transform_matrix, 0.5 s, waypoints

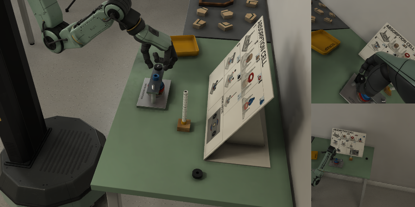R 572 -98 94, 0 0 -100, 99 16 0, 33, tips 20 30 148, 31 82 150, 8 82 150, -14 48 80. Camera 762 -1165 851, -14 74 -66, 98 18 -1
matrix: -0.164 0.986 0.001 0.572 0.986 0.164 -0.004 -0.098 -0.004 0.000 -1.000 0.094; gripper: 0.033; thumb: 0.020 0.030 0.148; index: 0.031 0.082 0.150; middle: 0.008 0.082 0.150; ring: -0.014 0.048 0.080

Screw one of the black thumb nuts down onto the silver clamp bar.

matrix: -0.768 0.640 0.002 0.573 0.640 0.768 -0.004 -0.098 -0.004 -0.002 -1.000 0.095; gripper: 0.031; thumb: 0.020 0.031 0.148; index: 0.030 0.081 0.150; middle: 0.008 0.081 0.150; ring: -0.013 0.048 0.080
